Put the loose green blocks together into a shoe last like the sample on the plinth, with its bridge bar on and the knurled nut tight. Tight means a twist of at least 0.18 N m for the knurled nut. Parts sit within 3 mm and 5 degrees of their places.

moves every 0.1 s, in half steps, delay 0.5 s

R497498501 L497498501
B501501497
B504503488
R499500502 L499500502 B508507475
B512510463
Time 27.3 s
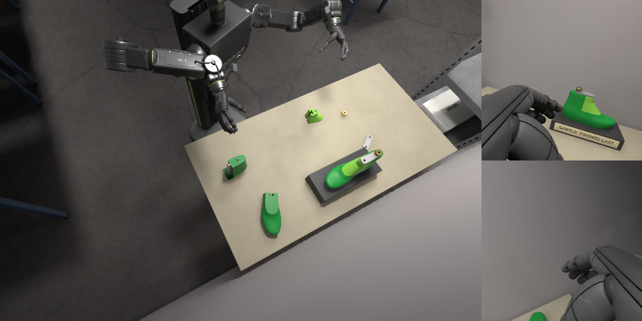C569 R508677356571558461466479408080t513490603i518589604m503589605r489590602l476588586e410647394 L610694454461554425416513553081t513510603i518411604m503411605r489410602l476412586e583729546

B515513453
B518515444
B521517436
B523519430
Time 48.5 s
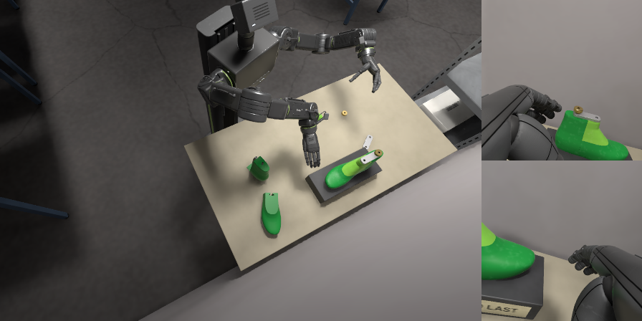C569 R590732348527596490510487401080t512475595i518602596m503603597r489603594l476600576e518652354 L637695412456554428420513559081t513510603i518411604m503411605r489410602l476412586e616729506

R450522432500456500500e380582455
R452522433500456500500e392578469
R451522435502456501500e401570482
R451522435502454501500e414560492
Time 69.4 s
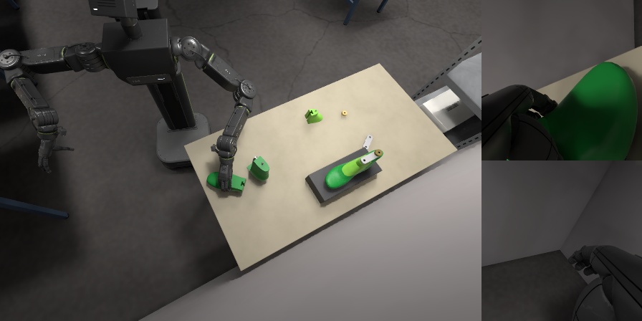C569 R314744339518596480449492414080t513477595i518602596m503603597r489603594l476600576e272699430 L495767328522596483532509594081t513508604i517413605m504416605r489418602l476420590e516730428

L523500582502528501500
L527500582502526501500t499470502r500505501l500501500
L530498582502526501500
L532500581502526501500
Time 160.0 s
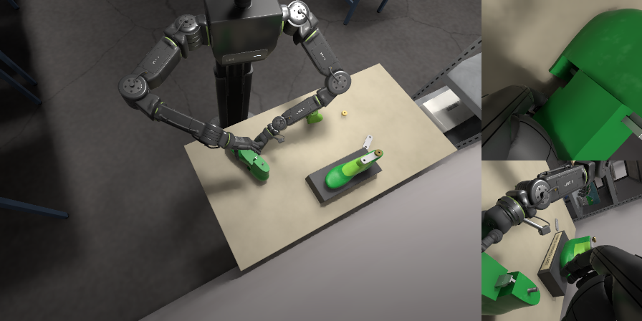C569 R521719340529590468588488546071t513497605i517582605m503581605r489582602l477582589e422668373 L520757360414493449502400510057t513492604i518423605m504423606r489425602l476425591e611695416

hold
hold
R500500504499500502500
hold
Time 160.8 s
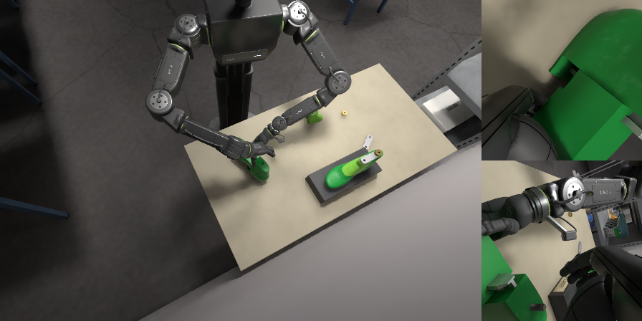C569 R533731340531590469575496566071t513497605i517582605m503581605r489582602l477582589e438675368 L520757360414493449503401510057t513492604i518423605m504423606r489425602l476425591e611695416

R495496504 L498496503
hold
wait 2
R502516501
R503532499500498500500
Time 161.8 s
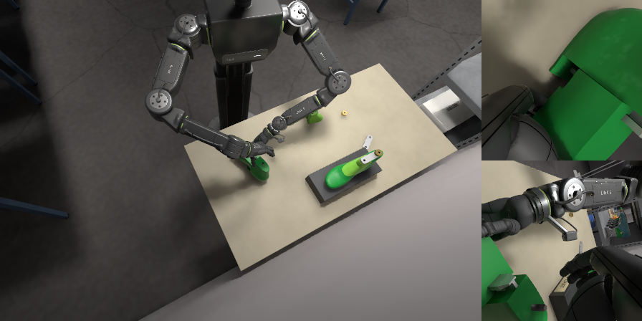C569 R533731341531590469575497566071t513497605i517582605m503581605r489582602l477582589e438675368 L520756360414493449503401510057t514492604i518422605m504423606r489425602l477425591e611695416

R502538501
R502528504
R501514503
Lt501470494l501501500
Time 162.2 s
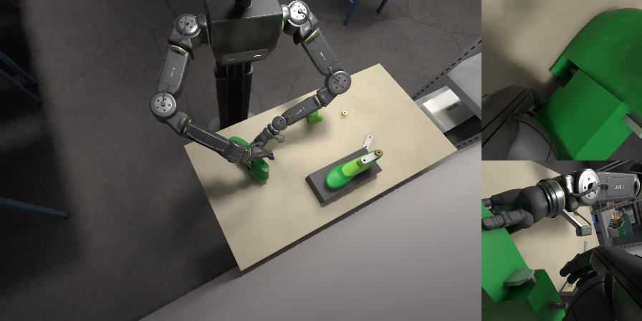C569 R534740340531590470574497567071t513497605i517582605m503581605r489582602l477582589e441679368 L520756360414493449503400510057t514492604i518422605m504423606r489425602l477425591e611695416

R499500502
Rt500502500i500497500m500497500r500498500l500499501
Rt500508500i500491500m500492500r500492500l500494502
Rt500511500i500488500m500488500r500489500l500490503
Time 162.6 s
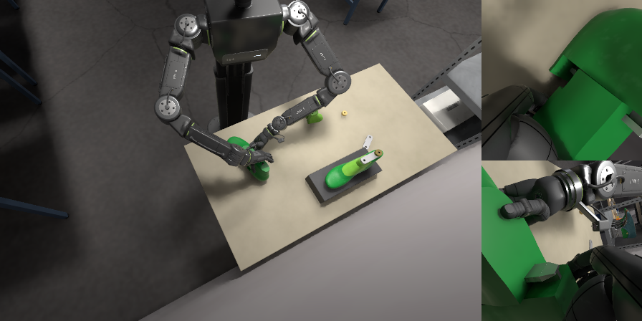C569 R534746339532590469574497567071t513497605i517582605m503581605r489582602l477582589e443684369 L520756360414493449503401510057t514492604i518422605m504423606r489425602l477425591e611695416

Rt500510500i500488500m500488500r500489500l500488502
Rt500510500i500489500m500489500r500488500l500490500
Rt500509500i500495500m500495500r500495500
Rt500503500i500501500m500499500r500495500l500500499
Rt500505499i500496499m500498499r500496500l500498500
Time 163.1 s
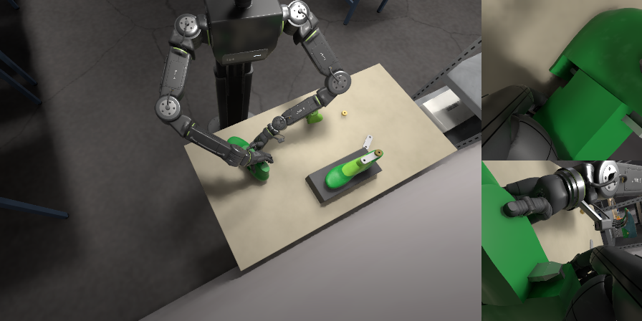C569 R534747339532590469574497567061t513502605i517576605m503576605r489577602l477577591e443684369 L520756360414493449503401510057t513492604i518422605m504423606r489425602l477425591e611695416

Rt501514498i500490499m500495499
Rt501521496i500486498m500492498r500496499
hold
Rt501523495i500485498m500491498l500497500 Lt500470494l499500500
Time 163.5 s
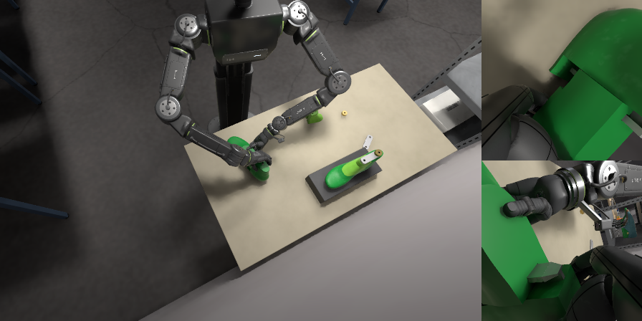C569 R534747339532590469574497567043t513511605i517567605m503566606r489565602l477565592e443684369 L520756360414493449503401510057t513492604i518422605m504423606r489425602l477425591e611695416

hold
hold
L499494502501500498500t500484499i500510501m500505500r500503500
L496492502502502497500t501500500i500499500m500501500r500501500l501500500
L496494502506502494500t501501500m500499500r500499500
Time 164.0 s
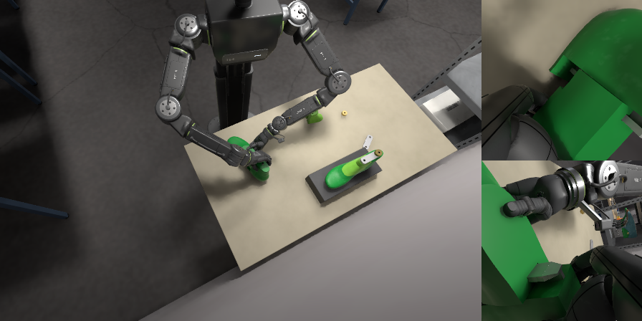C569 R534747339532590469574497567041t513512605i518566605m503565605r489563602l477563592e443684369 L520756360414493449503401510057t513492604i518422605m504423606r489425602l477425591e611695416

L498498503509500489500t500502500i500499500m500499500r500499500l501498500
L500504504515500483500t500502500i500499500m500499500r500498500
L501508506520500479500t500503500i500498500m500498500r500497500
L504510505521500478500t500510499i500493500m500492500r500492500l500495498
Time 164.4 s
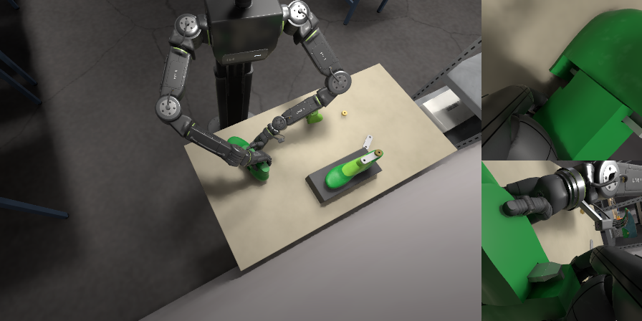C569 R534747339531590469574497567040t513512605i518566605m503565605r489563602l477561592e443684369 L520756360414494449502400509059t513493605i518421605m504422606r489424602l477425591e611694415

Rt502522496i499487498m501493499 L509510505521500478500t500512500i500493500m500490500r500491500
L511510509519500477500m500493500r500494500l500495497
Rt502521496 L513508510517500480500i499499499m500499499r500499500
Rt501520496i499488498 L514506511513500482500t499500500m500503500r500502500l499498499
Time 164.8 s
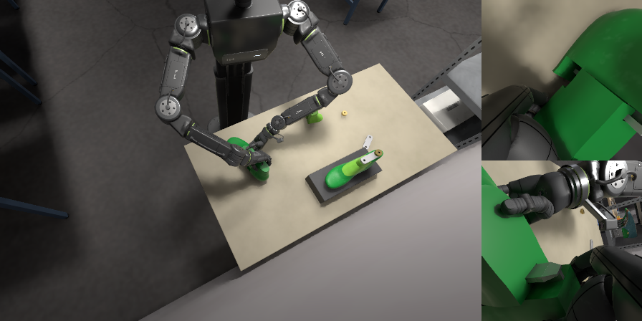C569 R534747339532590469574497567040t513512605i518566606m503565605r489563602l477561592e443684369 L520757361414502449495400503063t513495605i518419605m504420606r489422602l477420590e609688411

L514504511510500487500i499502501m500504500l499498499
Rt501519496r500498500 L513502513508500491500i500503501m500504500
L514500516506500494500i500503501m500504500r501504500
L516500517503500495500m500506500
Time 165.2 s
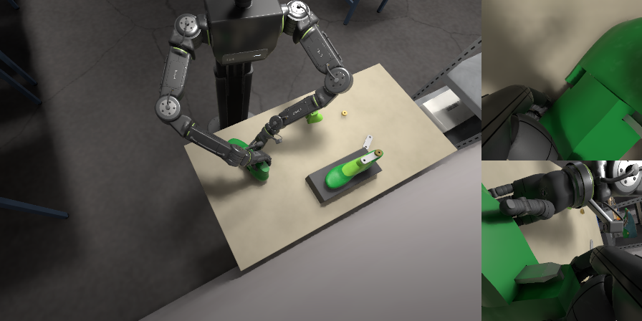C569 R534747339532590469574497568041t513512605i518566606m503565606r489563602l477561592e443684369 L521760362415519451483402491081t513507604i518408603m504411606r489413602l477417588e602676401

Rt501522496 L517496515m499505500r500501500
L522486521i500501501m500501500r500499500
L532472529t500502499i501500500m500496500r500496500l499497498
L540446538504500498500
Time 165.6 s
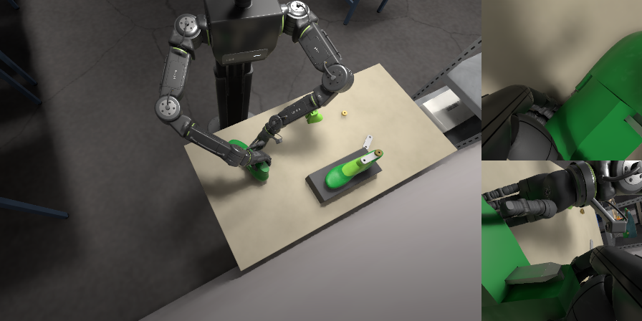C569 R534747339532590469574497567041t513512605i517566605m503565606r489563602l477560592e443684369 L524761364417529452475404485081t512506604i517410604m504413605r489415602l477417588e598668397

L543426541505500496500i500502501e534422525
L530440532505500496500e525434520
L513466517m500499500
hold
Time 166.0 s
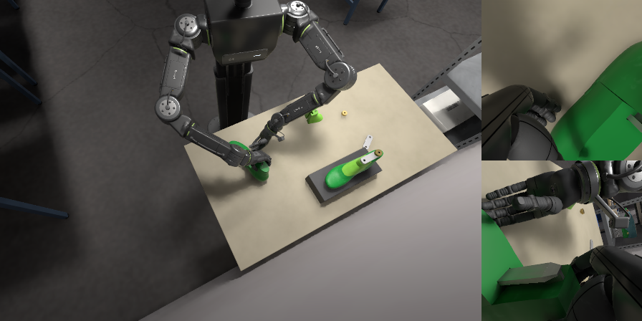C569 R534747339532590469574497567041t513512605i517565605m503564606r489563602l477560592e443684369 L527760366417530452474405485080t512506604i517411604m503417605r490415602l477416588e599667398

hold
hold
Rt501516498i500491499m500495499
Rt500505500i500497500m500498500r500499500
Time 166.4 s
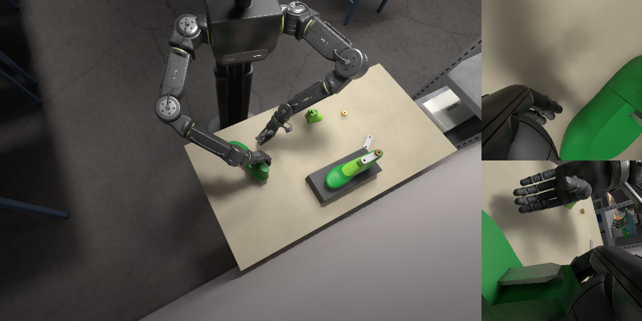C569 R534747339532590469574497567041t513512605i517565605m503564606r489563602l477560592e443684369 L534749373418533453472406482081t512508603i517413605m503413605r490412602l477416588e606655403

Rt500499500i500501500m500501500r500501500l500501500
Rt500499500i500501500r500502500l500502500
Rt500499500i500502500m500502500r500503500l500503500 Ll500498499
Rt500498500i500502500m500503500r500503500l500503500
Rt500495500i500506500m500507500r500507500l500507500
Rt500491500i500510500m500511500r500512500l500514499
Rt500489500i500512500m500513500r500514500l500516497
Rr500510500
Rm500505499l500505498
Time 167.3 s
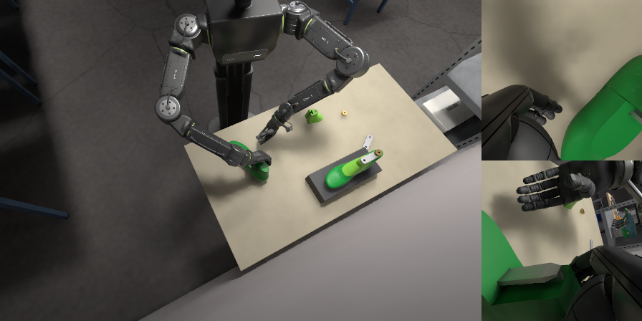C569 R534747339532590469574497567045t512509605i517568606m503566606r489565602l477563592e443684369 L534749373418533453472406482081t512508603i517413605m503412605r490412602l477415587e606654403

Rt500499500
R501496503l500503499
R501480503
R499460502
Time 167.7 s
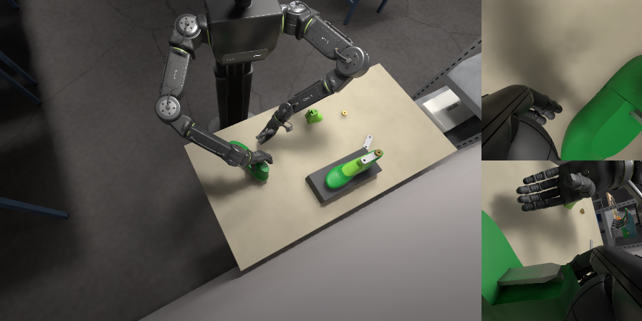C569 R534747339532590469574497567070t512498605i517580606m503580606r489580603l477579590e443684369 L534749373418533453472406482081t512508603i517413605m503412605r490412602l477414587e606654403

R496440502
R491430504e483460494
R481430505502508497500e468460499
R467434503506518494500e452462506
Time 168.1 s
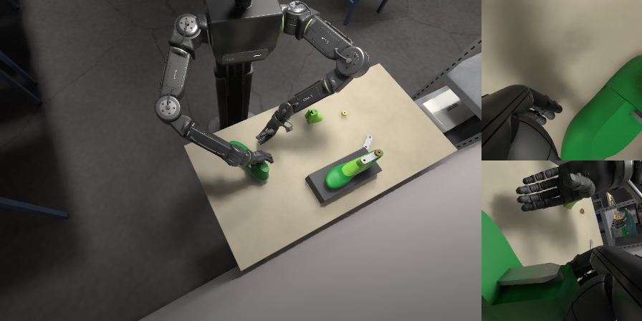C569 R534747339532590469574497567073t512496605i517581606m503582605r489581602l477582589e443684369 L534749373418533453472406482081t512508603i517413605m503412605r490412602l477414587e606654403

R451446503508528491500e434470516
R437454504511536490500e425468522
R427460504511540490500e417474531
R421462506511542490500e416472538
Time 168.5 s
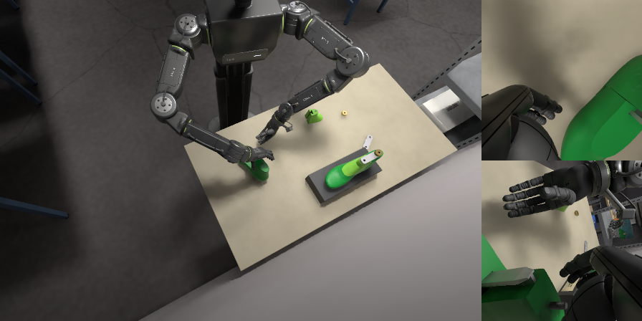C569 R533735339532590469575497566073t512496605i517581606m503582605r489581602l477582589e439677368 L534749373418533453472406482081t512508603i517413605m503412605r490412602l477414587e606654403

R421466506512542488500
R422466504512542488500
R422468504512542488500
R424472505512542488500
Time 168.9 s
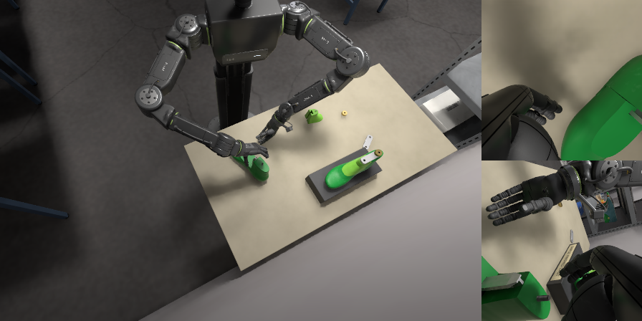C569 R525727339530590468584490553073t512496605i517581606m503582605r489582602l477582589e430673370 L534749373418533453472406482081t512508603i517413605m503412605r490412602l477414587e606654403

R424478505511542490500 L501500503
R426484506511542490500e443480554
R426490506511542490500e447484556
R425494508512542488500e448492562
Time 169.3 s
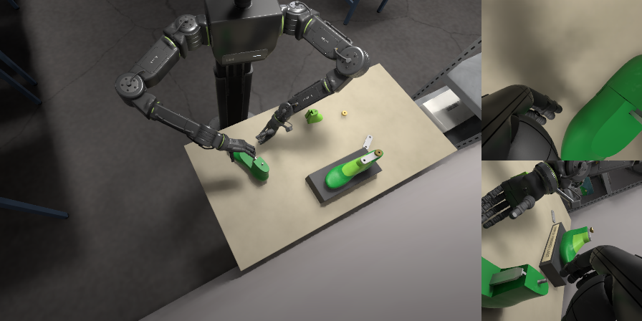C569 R510721340528590466594481528073t512496605i517581606m503582605r489582602l477582589e415668378 L533749373418533453472406482081t512508603i517413605m503412605r490412602l477414587e606654403

R426498506512542488500
R424500505512542488500
R425500503511542490500
R423498502511542490500
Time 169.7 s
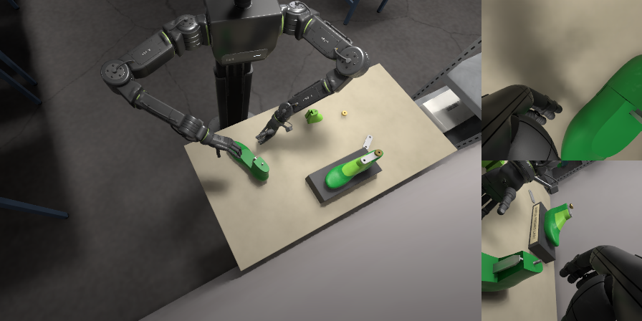C569 R497718340525590465597474502073t512496605i517581606m503582605r489582602l477582589e403665388 L533749373418533453472406482081t512508603i517413605m503412605r490412602l477414587e606654403

R423496502511542490500
R423496502511544490500
R422498504511544490500
R422498504511542490500
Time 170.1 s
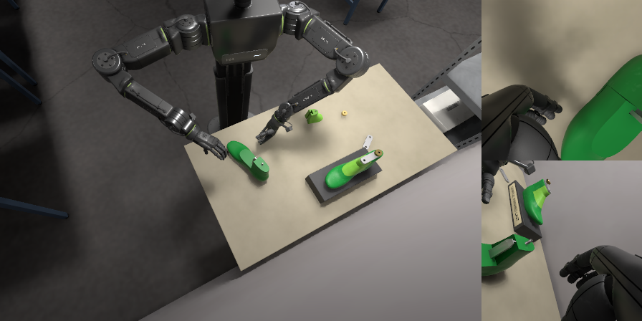C569 R481718341522591465590467472073t512496605i517581606m503582605r489582602l477582589e392664402 L533749373418533453472406482081t512508603i517413605m503412605r490412602l477414587e606654403

R422498504509542489500
R422498504509542489500
R422498504511544490500
R424498505511542490500
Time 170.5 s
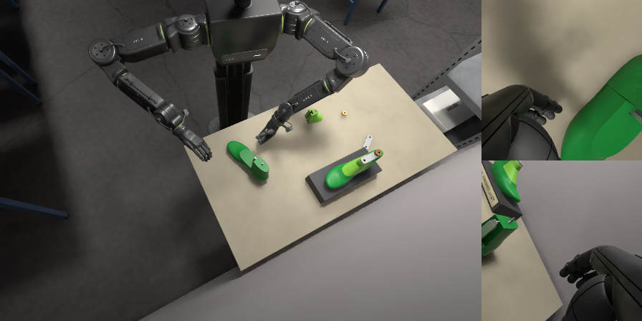C569 R469717341519592466580465450073t512496605i517581606m503582605r489582602l477582589e387665411 L533749373418533453472406482081t512508603i517413605m503412605r490412602l477414587e606654403

R431496505511538490500
R441496504508532491500e496504537
R463496503505522496500e499508525
hold
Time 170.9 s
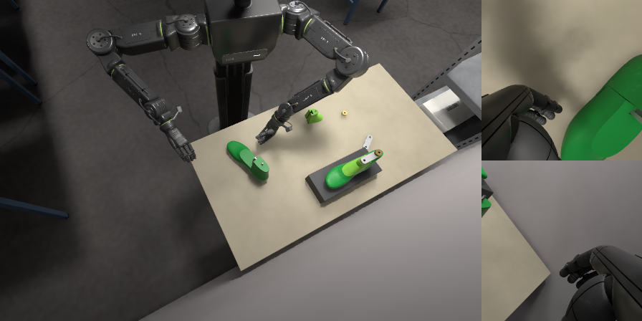C569 R455717341517593467562464430073t512496605i517581606m503582605r489582602l477582589e384664422 L533749373418533453472406482081t512508603i517413605m503412605r490412602l477414587e606654403

hold
R501498503500500500500
hold
hold
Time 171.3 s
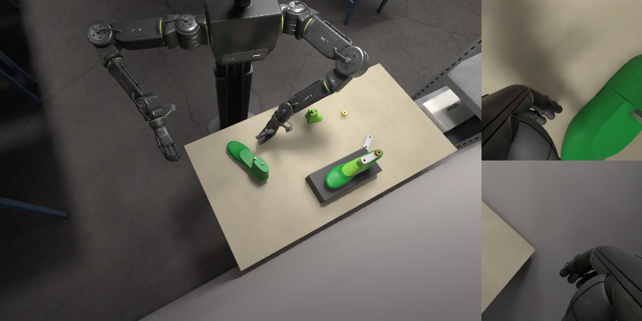C569 R443717342515594469542465416073t512496605i517581606m503582605r489582602l477582589e382663431 L533749373418533453472406482081t512508603i517413605m503412605r490412602l477414587e606654403

hold
hold
hold
R503500502
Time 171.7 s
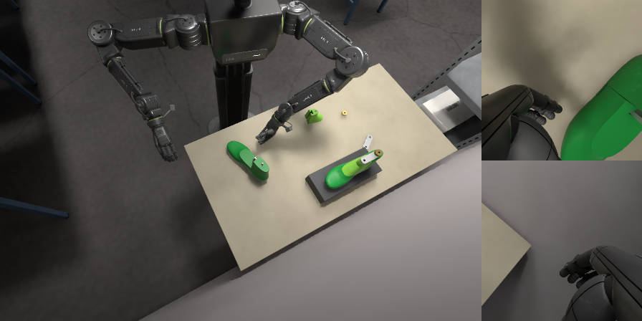C569 R442717342515594469540466415073t512496605i517581606m503582605r489582602l477582589e382664432 L533749373418533453472406482081t512508603i517413605m503412605r490412602l477414587e606654403

hold
R503498502
R503498502
hold
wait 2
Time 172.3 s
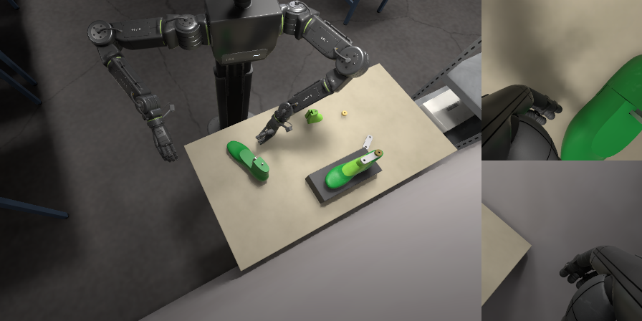C569 R442717342515594469540466415073t512496605i517581606m503582605r489582602l477582589e382664433 L533749373418533453472406482081t512508603i517413605m503412605r490412602l477414587e606654403

B498498500
B491491500
B481481500
B472471500
B465464500
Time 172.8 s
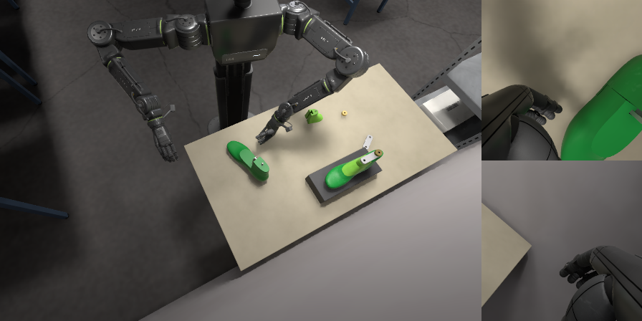C569 R442717342515594469540466415073t512496605i517581606m503582605r489582602l477582589e382664432 L533749373418533453472406482081t512508603i517413605m503412605r490412602l477414587e606654403

B460459500
B457457500
B458458500
B462462500
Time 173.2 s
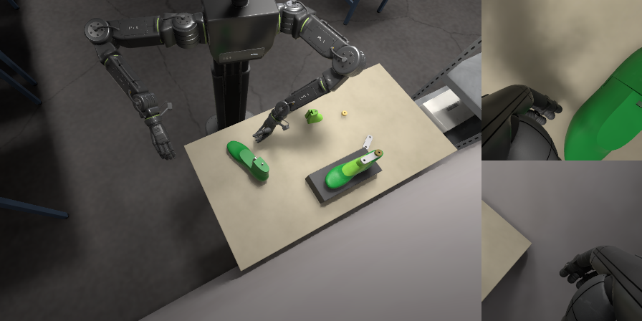C569 R437717345514594469540466415073t512496605i517581606m503582605r489582602l477582589e377664436 L528750376418533453473406482081t512508603i517413605m503412605r490412602l477414587e601654406

B468467500
B475475500
B484484500
hold
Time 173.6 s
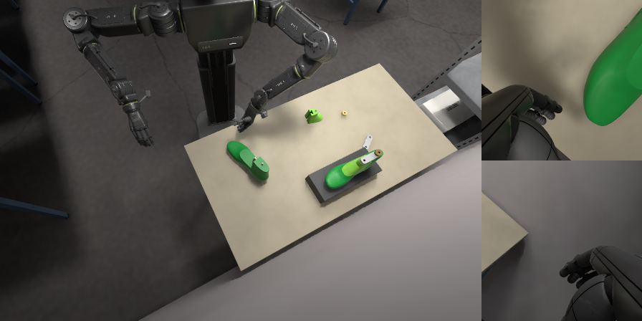C569 R413717359515594469540466415073t512496605i517581606m503582605r489582602l477582589e356664448 L505749390418533453472406482081t512508603i517413605m503412605r490412602l477414587e580654418

hold
hold
hold
hold
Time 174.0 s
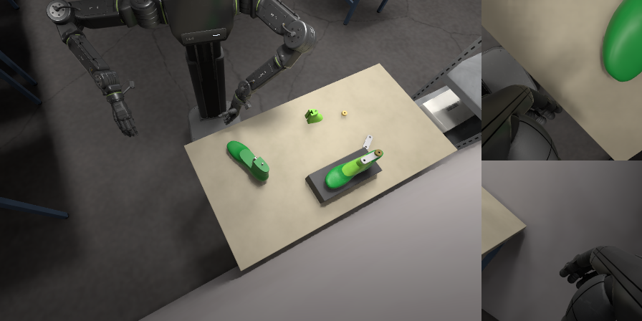C569 R397717369515594469540465415073t512496605i517581606m503582605r489582602l477582589e339664458 L489749400418533453472406482081t512508603i517413605m503412605r490412602l477414587e563655429

hold
hold
hold
hold
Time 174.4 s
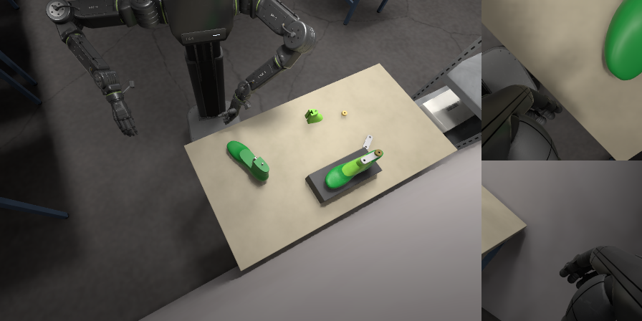C569 R398717368515594469540466415073t512496605i517581606m503582605r489582602l477582589e337664459 L490750400418533453472406482081t512508603i517413605m503412605r490412602l477414587e561655430

hold
hold
hold
hold
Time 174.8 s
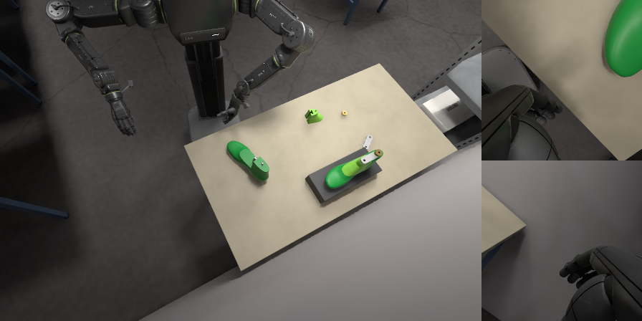C569 R397717369515594469540466415073t512496605i517581606m503582605r489582602l477582589e337664460 L488749400418533453472406482081t512508603i517413605m503412605r490412602l477414587e561654430

L503498499502492504500
L504498493509478512500
L508498484520454524500
L517496475533430539500
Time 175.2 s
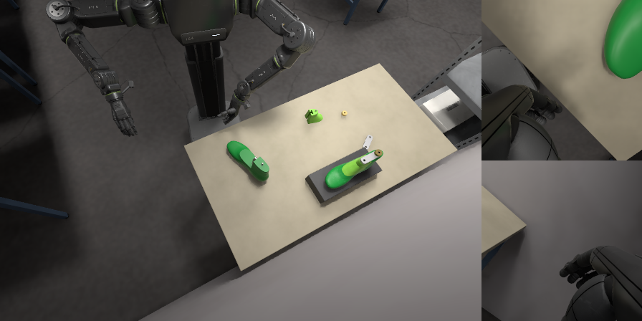C569 R397717369515594469540466415073t512496605i517581606m503582605r489582602l477582589e337664460 L489749400418533453472406482081t512508603i517413605m503412605r490412602l477414587e561654430

L533498469544404551500e557558549
L558500463556382562500e565566566
L590506461565362573500e573570587
L625512469574346583500
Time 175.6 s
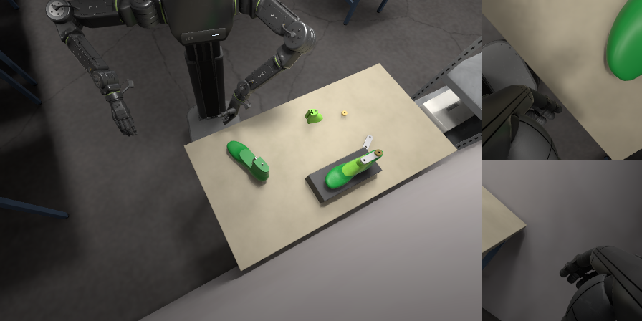C569 R397717369515594469540466415073t512496605i517581606m503582605r489582602l477582589e337664460 L489749399421531448478405477081t512508603i517413605m503412605r490412602l477414587e562656431

L661518482577334589500
L695522503576326594500
L723520527571322595500
L741512551562322594500
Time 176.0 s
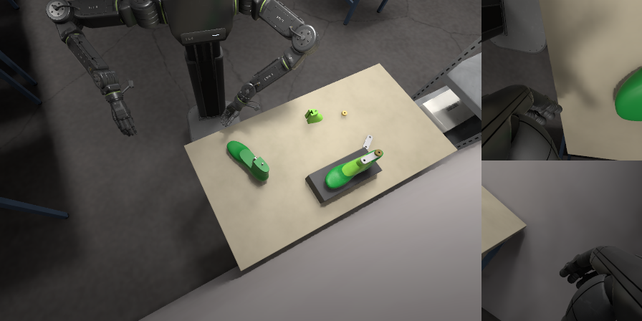C569 R397717369515594469540466415073t512496605i517581606m503582605r489582602l477582589e337665460 L496749392453531417529417452081t512508603i517413605m503412605r490412602l477414587e571665438

L747498572551324590500
L741480585539334582500
L728462588526346572500
L705446586513364559500
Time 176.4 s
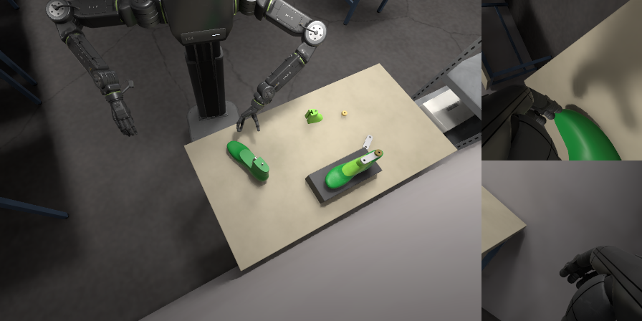C569 R397717369515594469540466415073t512496605i517581606m503582605r489582602l477582589e337664460 L531754390520569431597477505081t512508603i517413605m503412605r490412602l477414587e587678467

L676436580506382548500
L641434568499404537500
L607442551496428526500
L571456534497452517500
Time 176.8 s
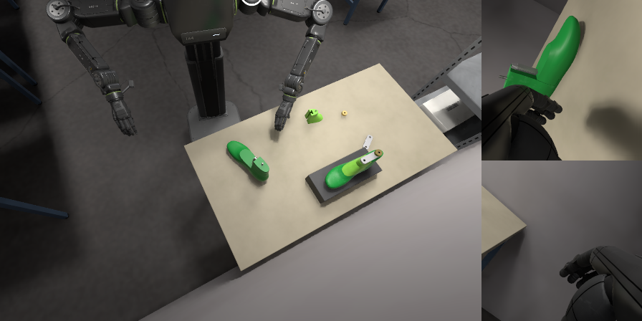C569 R398717369515594469540466415073t512496605i517581606m503582605r489582602l477582589e337664460 L569753402525594476559505581081t512508603i517413605m503412605r490412602l477414587e592675488

L538474519498474508500
hold
Re498500499 Le500486496
hold
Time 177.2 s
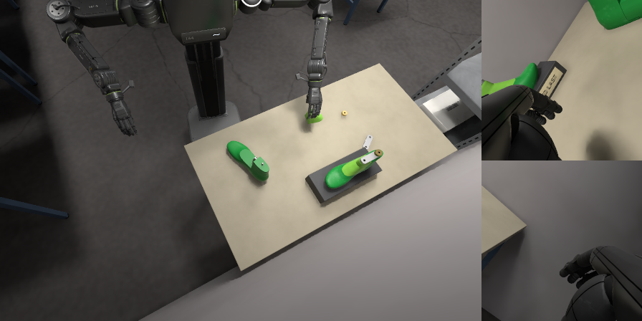C569 R398717369515594469540466415073t512496605i517581606m503582605r489582602l477582589e337664459 L598743416506599491491510599081t512508603i517413605m503412605r490412602l477414587e592665506

hold
L499506502t500499501i500501500m500501500r500501500
L501540503500502500500t500495501i500505500m500505500r500506500l500504502
L501572503i500505500
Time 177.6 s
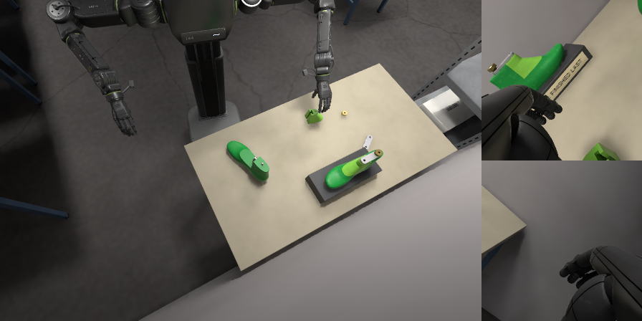C569 R398717369515594469540466415073t512496605i517581606m503582605r489582602l477582589e337664459 L604739419503599490475510596081t512508603i517413605m503412605r490412602l477414587e591661510

L499566502t500497501i500501500m500501500
L499536502t500491501i500504501m500502500
Lt500499500i500501500l500499499
Lt500495500i500504500l500501500
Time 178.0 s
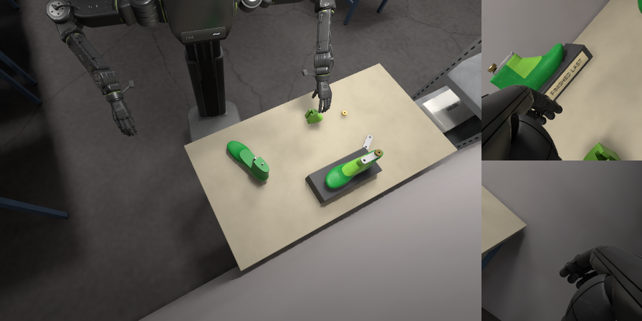C569 R398717369515594469540466415073t512496605i517581606m503582605r489582602l477582589e337664459 L605740419503599490475511596081t512508604i517414605m503413605r490413602l477414587e591660509

Lt501490501i500507501m500504501
L499504502t500503499i500498500m500501500l500502501
L499534502t500506499
L499564502l500501501
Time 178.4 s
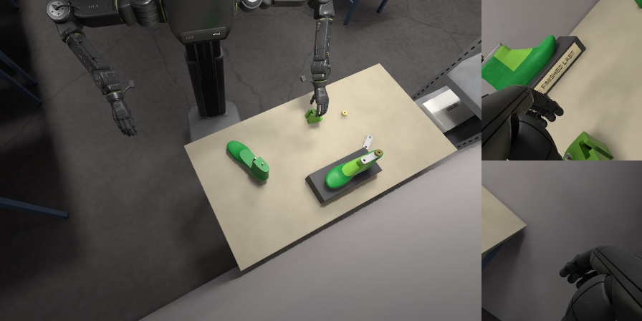C569 R398717369515594469540466415073t512496605i517581606m503582605r489582602l477582589e337664459 L605749419502599490476510596070t512500605i517419606m503417605r490418602l477417589e592664506

L496576502m500499500
L494570501
L496546502l500499499
hold
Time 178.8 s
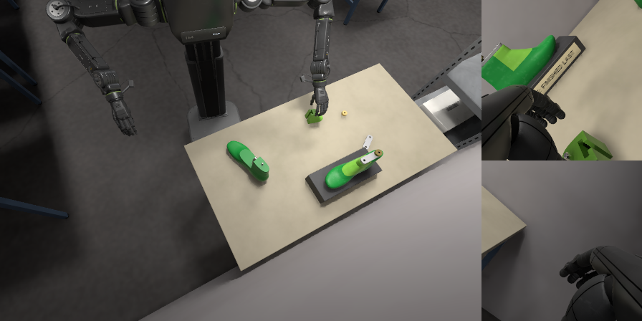C569 R397717369515594469540466415073t512496605i517581606m503582605r489582602l477582589e337664459 L605750419503599490476510596065t513497605i517421606m504420605r490418602l477419589e592664506

hold
Lt500497500i500502500m500503500r500504500l500510503
Lt500492500i500508500m500508500r500509500l500514503
Lt500488500i500511500m500512500r500513500
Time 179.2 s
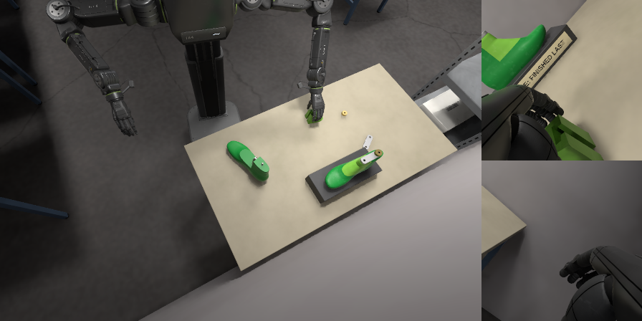C569 R398717369515594469540466415073t512496605i517581606m503582605r489582602l477582589e337664459 L604763419502599490476510596072t512503605i517418605m503419605r490418602l477419589e592670501

Lt500489500i500511500m500512500r500513500l500507501
Lt500489500i500511500m500511500r500507500l500504500
Lt500498500i500501500m500501500r500503500l500501500
Lt501493500i500501500l500499500
